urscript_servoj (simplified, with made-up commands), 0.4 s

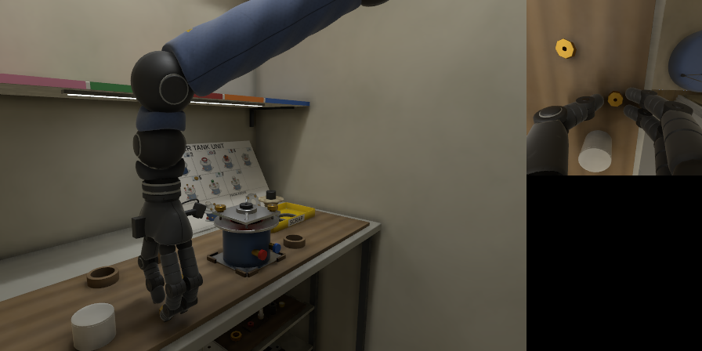R joints 104 7 -126 85 -56 16 -9, 819 56 44, 0 1 -100, -100 2 0, 32, tips 0 -28 177, 15 27 178, -15 27 178. Torso joints 723. Base. Camera 369 310 344, 66 -73 -17, -74 -67 1
servoj([1.8088, 0.1167, -2.2070, 1.4908, -0.9696, 0.2778, -0.1606])
rq_move(201)
set_thumb([0.000, -0.028, 0.177])
set_index([0.015, 0.027, 0.178])
set_middle([-0.015, 0.027, 0.178])
set_torso([0.723])
set_base([0.000, 0.000, 0.0000])

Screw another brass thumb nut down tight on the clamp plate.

servoj([1.7910, 0.1151, -2.1993, 1.4835, -0.9795, 0.2587, -0.1667])
set_thumb([0.000, -0.028, 0.176])
set_torso([0.724])
set_base([0.000, 0.000, -0.0003])
